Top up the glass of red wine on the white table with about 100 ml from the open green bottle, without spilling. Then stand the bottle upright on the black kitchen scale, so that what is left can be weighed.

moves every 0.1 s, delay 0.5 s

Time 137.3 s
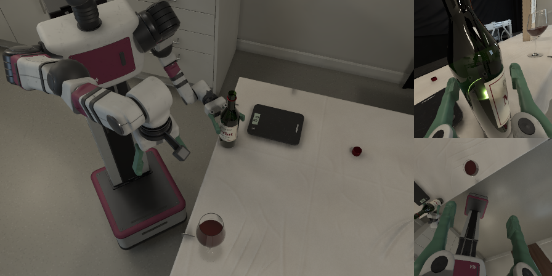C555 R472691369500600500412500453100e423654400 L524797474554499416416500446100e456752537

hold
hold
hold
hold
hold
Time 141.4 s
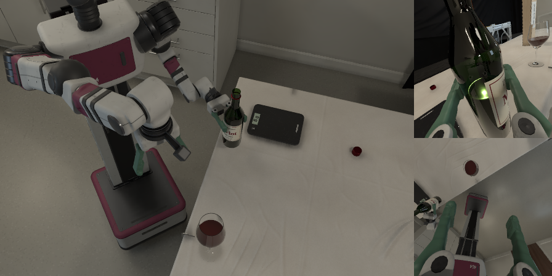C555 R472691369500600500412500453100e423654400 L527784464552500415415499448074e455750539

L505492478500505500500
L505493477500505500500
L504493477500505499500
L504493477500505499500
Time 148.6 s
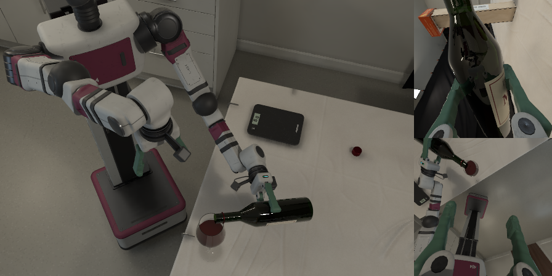C555 R472691369499600500412500453100e423654399 L547769368516501401483599498074e498750464

hold
hold
hold
hold
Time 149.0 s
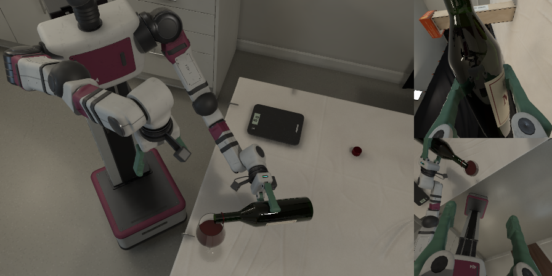C555 R472691369499600500412500453100e423654399 L547769367516500401484599498074e498750464

hold
hold
hold
L499497501
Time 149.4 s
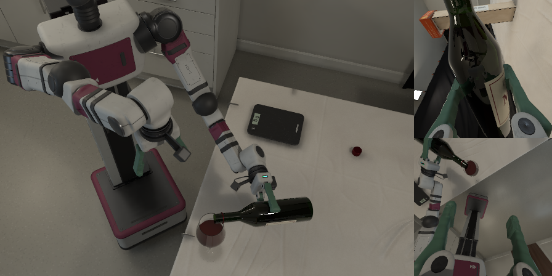C555 R472691369499600500412500453100e423654399 L547769367516500401484599498074e498750464

hold
L499496501500500498500
L499494501500500497500
L499494501
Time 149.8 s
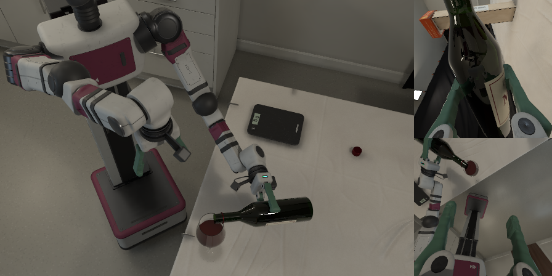C555 R472691369499600500412500453100e423654399 L547769367516500401484599498074e498750464

L498494501500500498500
L498495501501500497500
L499495501
L499494501500500498500
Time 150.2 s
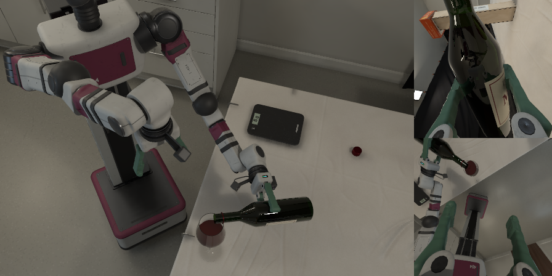C555 R472691369499600500412500453100e423654399 L547768367516500401485599498074e498750464

L499494501500500497500
L499495501500500497500
L499495501500500498500
L499494501500500498500
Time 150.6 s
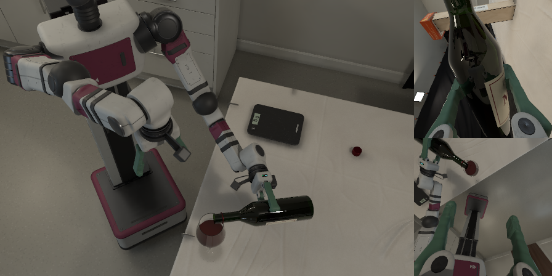C555 R472691369499600500412500453100e423654399 L547767367517501401488599499074e498751464

L499494501500500497500
L499495502
L499496502500500498500
hold
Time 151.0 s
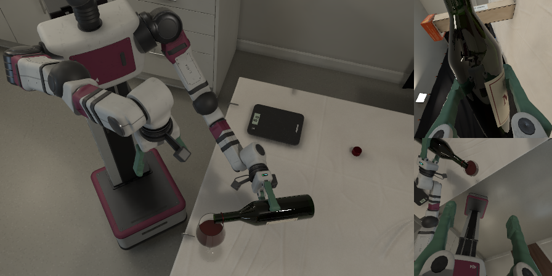C555 R472691369499600500412500453100e423654399 L547766367517500401491600499074e498751465

hold
hold
hold
hold
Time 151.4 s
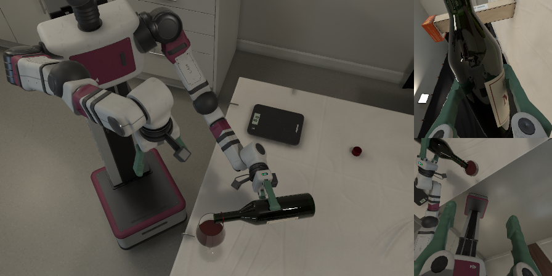C555 R472691369499600500412500453100e423654399 L547765368517500401493600499074e498751465

hold
hold
hold
hold
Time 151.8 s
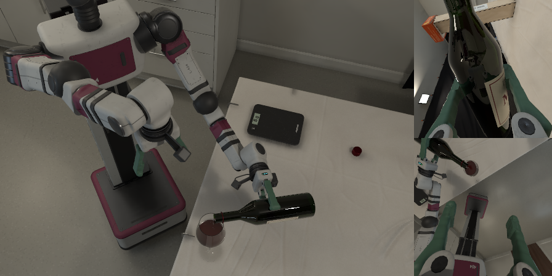C555 R472691369499600500412500453100e423654399 L547765368517500401493600499074e498751466

hold
hold
hold
L499496500
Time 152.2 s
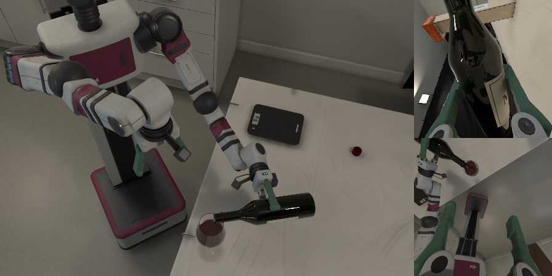C555 R472691369499600500412500453100e423654399 L547765368517500401493600499074e498751466

hold
hold
hold
hold
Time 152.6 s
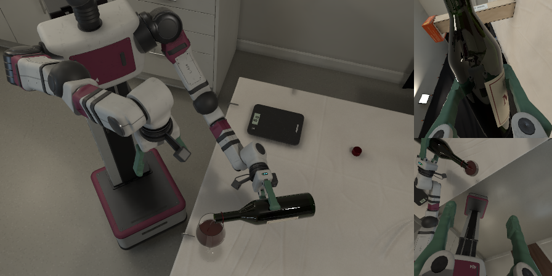C555 R472691369499600500412500453100e423654399 L547765368517500401493600499074e498751466

hold
hold
hold
hold
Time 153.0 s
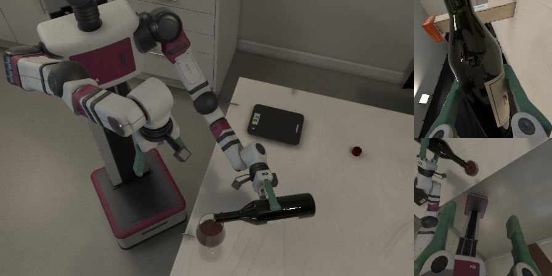C555 R472691369499600500412500453100e423654399 L547765367517500401493600499074e498751465

hold
hold
hold
hold
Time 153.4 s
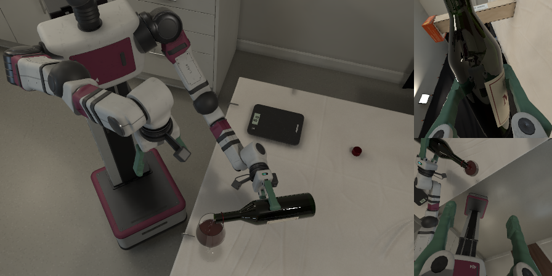C555 R472691369499600500412500453100e423654399 L547765367517500401493600499074e498751465

L498497501501500499500
L498497501501500498500
L499496502500500498500
hold
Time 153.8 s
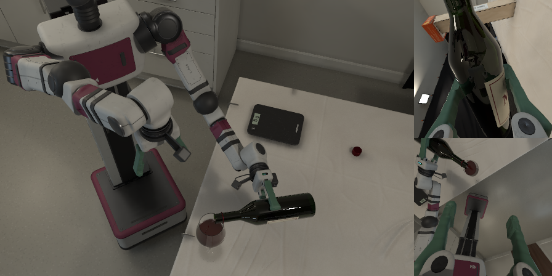C555 R472691369499600500412500453100e423654399 L547765367517500401493600499074e498751465

L499496501
hold
hold
hold
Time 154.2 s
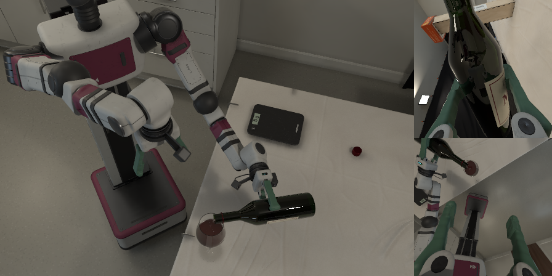C555 R472691369499600500412500453100e423654399 L547765367517501401495600500074e498751466

hold
hold
hold
hold
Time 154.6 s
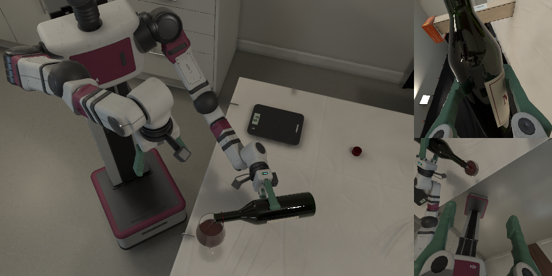C555 R472691369499600500412500453100e423654399 L547764368517501401495600500074e498751466

L498497501500500499500
hold
hold
hold
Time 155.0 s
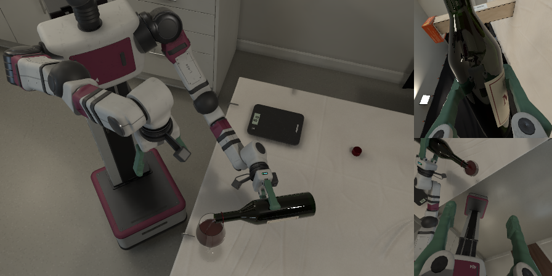C555 R472691369499600500412500453100e423654399 L547764368517501401495600500074e498751466

L499496501500500498500
hold
L499496501
L498496501
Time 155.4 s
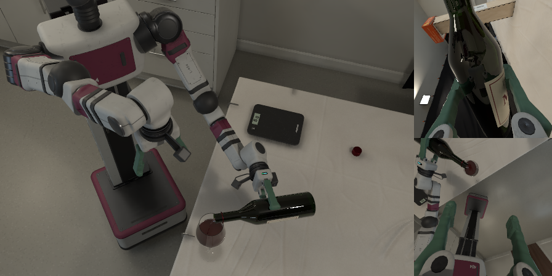C555 R472691369499600500412500453100e423654399 L547764368517501401495600500074e498751466

hold
hold
hold
hold
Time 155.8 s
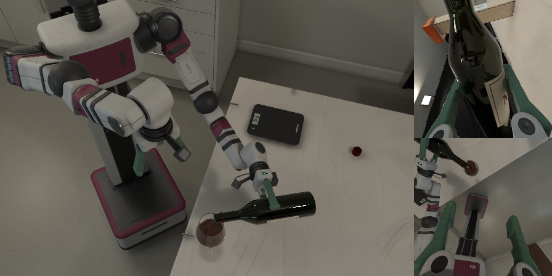C555 R472691369499600500412500453100e423654399 L547764368517501401496600500074e498751466

hold
hold
hold
hold
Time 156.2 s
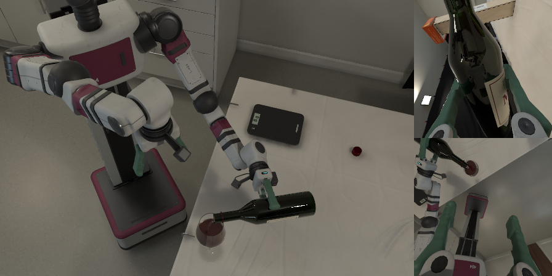C555 R472691369499600500412500453100e423654399 L547763368517501401496600500074e498751466

hold
hold
hold
hold
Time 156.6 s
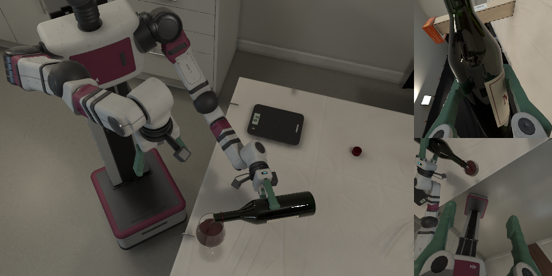C555 R472691369499600500412500453100e423654399 L547763368517501401496600500074e498751466

L499497501500500499500
hold
hold
L499497500500500498500
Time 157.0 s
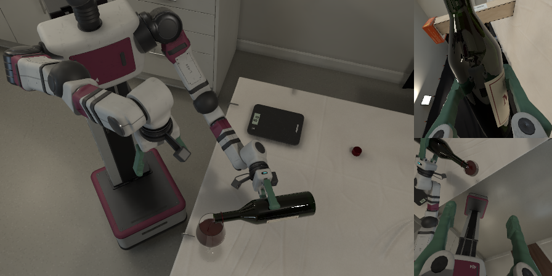C555 R472691369499600500412500453100e423654399 L547763368517501401496600500074e498751466

hold
hold
L498497501500500500500
hold
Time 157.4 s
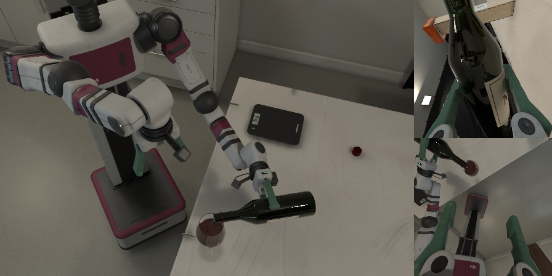C555 R472691369499600500412500453100e423654399 L547763368517501401497600500074e498751466

hold
hold
hold
hold
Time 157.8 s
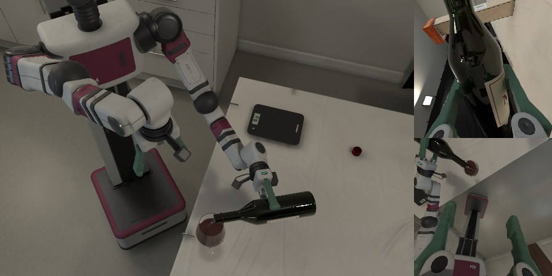C555 R472691369499600500412500453100e423654399 L547763367517500401498600500074e498751466

hold
hold
hold
hold
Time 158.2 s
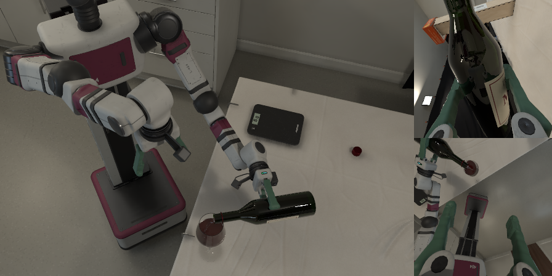C555 R472691369499600500412500453100e423654399 L547763367517501401497600500074e498751466

hold
hold
hold
hold
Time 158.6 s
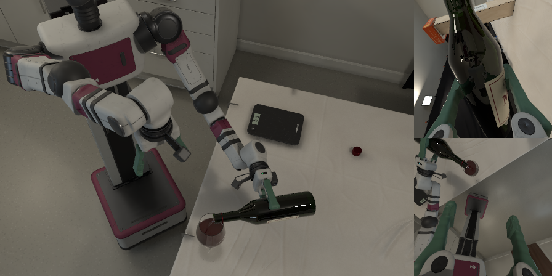C555 R472691369500600500412500453100e423654399 L547763367517500401497600500074e498751466

hold
hold
hold
hold
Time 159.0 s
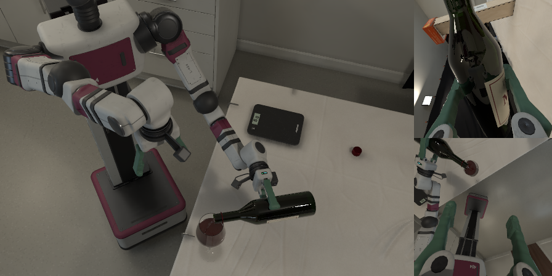C555 R472691369500600500412500453100e423654399 L547763367517500401497600500074e498751466

hold
L499498501500500500500
L498502501499500503500
L498506501499500505500
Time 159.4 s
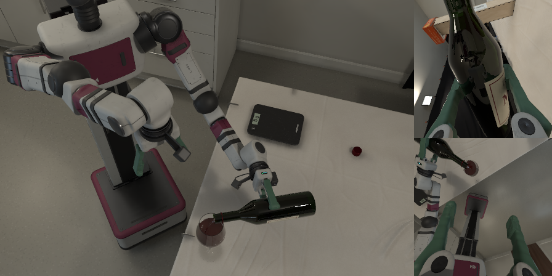C555 R472691369500600500412500453100e423654399 L547763367517500401497600500074e498751466

L499508500499500506500
L500508500499500506500
L499506500499500506500
L498504500499500504500
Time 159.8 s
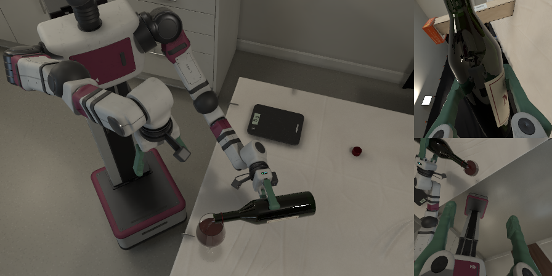C555 R472691369500600500412500453100e423654399 L547763367517501401496600500074e498751466

L498502500499500503500
L498501501
hold
hold
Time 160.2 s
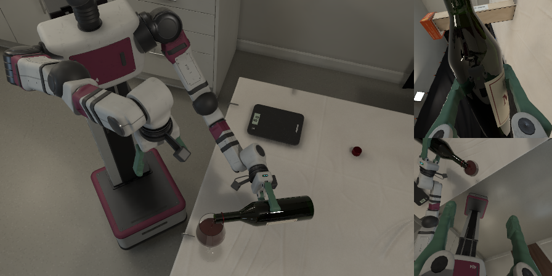C555 R472691369500600500412500453100e423654399 L547768367517501401486599498074e498751464

hold
hold
hold
L499498501500500500500
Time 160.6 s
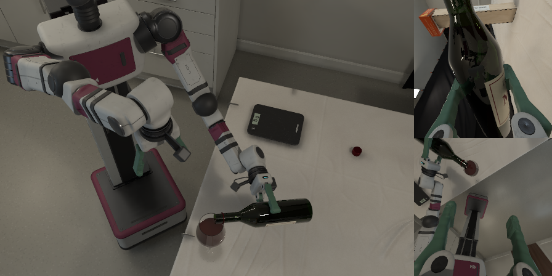C555 R472691369500600500412500453100e423654399 L547770367517500401481598497074e497750463

hold
hold
hold
hold
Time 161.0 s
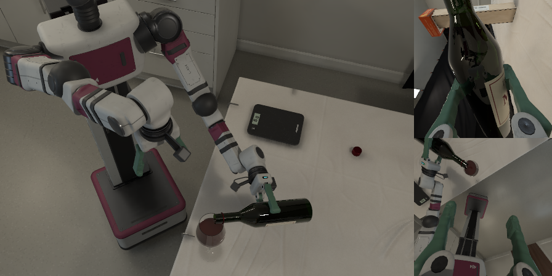C555 R472691369499600500412500453100e423654399 L547770367517500401481598497074e497750463

hold
hold
hold
hold
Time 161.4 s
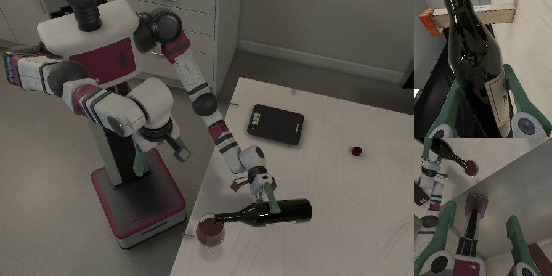C555 R472691369499600500412500453100e423654399 L547770367517500401481598497074e497750463

hold
hold
hold
hold
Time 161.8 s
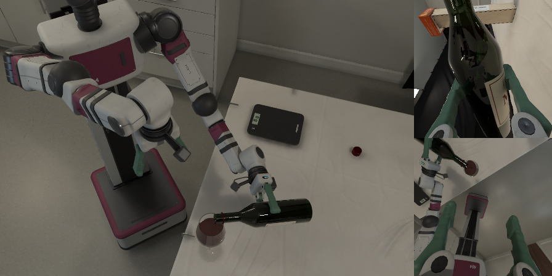C555 R472691369500600500412500453100e423654399 L547770367517500401481598497074e497750463

hold
hold
hold
hold
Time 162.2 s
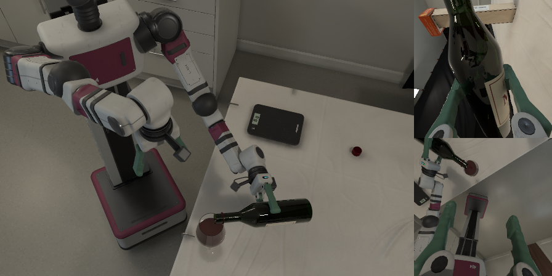C555 R472691369500600500412500453100e423654399 L547770367517500401481598497074e497750463

hold
hold
hold
hold
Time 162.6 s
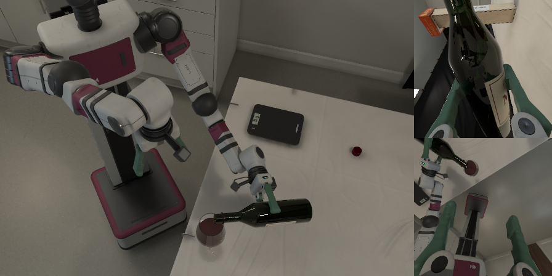C555 R472691369500600500412500453100e423654399 L547770367517500401481598497074e497750463

hold
hold
hold
hold
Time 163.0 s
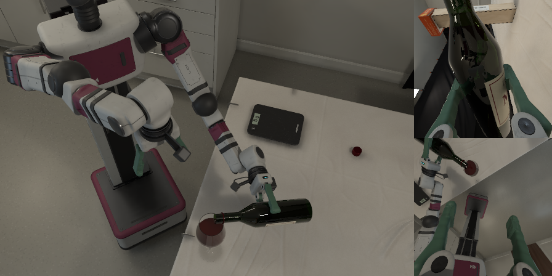C555 R472691369500600500412500453100e423654399 L547770367517500401481598497074e497750463

hold
hold
hold
L499496501500500498500
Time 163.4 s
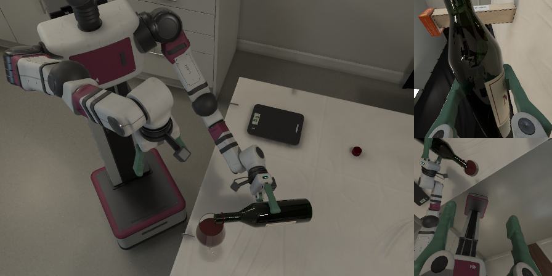C555 R472691369500600500412500453100e423654399 L547770367517500401481598497074e497750463

L499495502
L499494502500500497500
L499493501500500496500
L499492501501500496500
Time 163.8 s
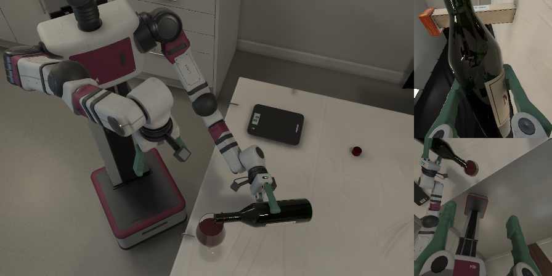C555 R472691369500600500412500453100e423654399 L547770367517500401481598497074e497750463

L499492501501500496500
L499493501500500495500
L499493501500500495500
L499492501501500496500
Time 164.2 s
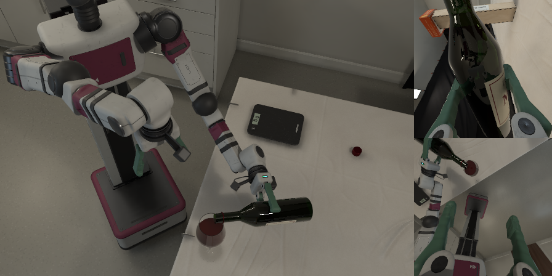C555 R472691369499600500412500453100e423654399 L547768367517500401484599497074e497751464

L499491502501500496500
L499491502500500496500
L499493501500500496500
L498493500500501497500
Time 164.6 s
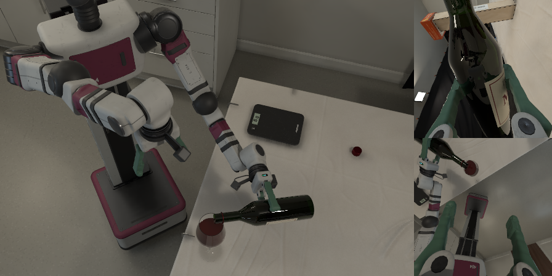C555 R472691369499600500412500453100e423654399 L547766368517500401490599498074e498751465

L498494500500501497500
L499495500
hold
hold
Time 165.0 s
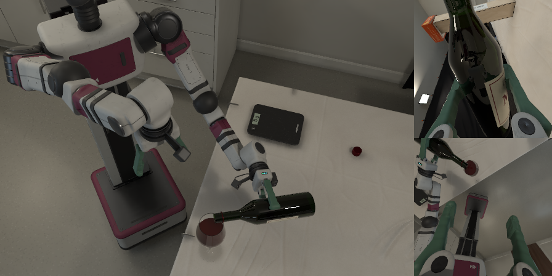C555 R472691369499600500412500453100e423654399 L547764368517500401494600499074e498751466

hold
hold
hold
hold
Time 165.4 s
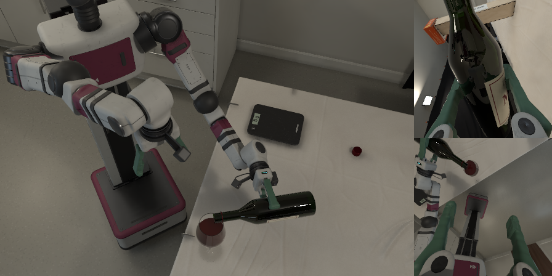C555 R472691369500600500412500453100e423654399 L547763367516500401497600500074e499751466

hold
hold
hold
hold
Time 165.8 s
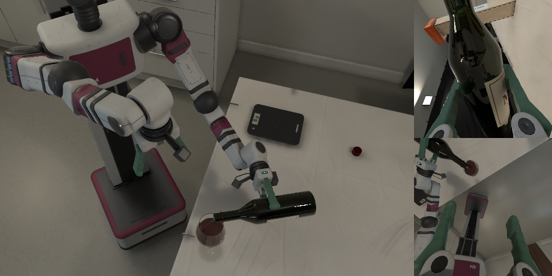C555 R472691369500600500412500453100e423654399 L547763368516500401497600500074e498751466

hold
L499501501500499502500
L499506501499499505500
L499508501499500506500
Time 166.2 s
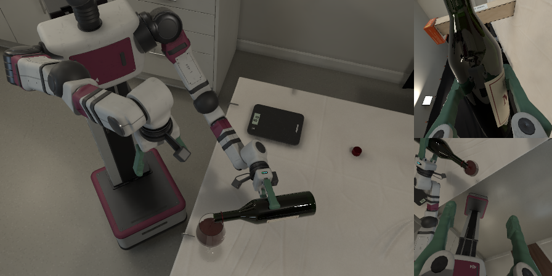C555 R472691369500600500412500453100e423654399 L547763368516500401497600500074e498751466

L499506500499500505500
L499505500499500505500
L498505500499500504500
L498503500500500503500
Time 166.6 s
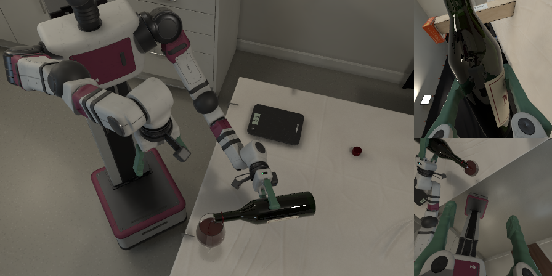C555 R472691369500600500412500453100e423654399 L547765368517500401493600499074e498751466

L498501501500500502500
L498500501500500501500
hold
L499498501500500500500
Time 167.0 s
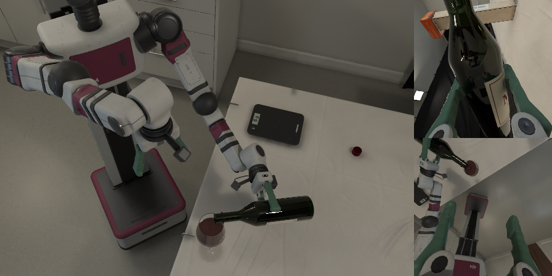C555 R472691369500600500412500453100e423654399 L547768367517500401485599498074e498751464

hold
hold
hold
hold
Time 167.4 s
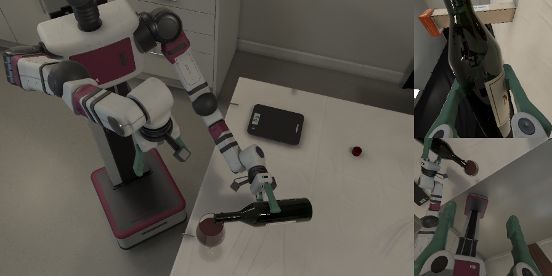C555 R472691369500600500412500453100e423654399 L547770367517501401481598498074e497750463

hold
hold
hold
hold
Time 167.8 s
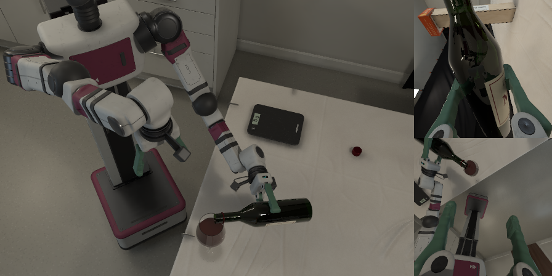C555 R472691369500600500412500453100e423654399 L547770367517501401481598498074e497750463

hold
hold
hold
hold
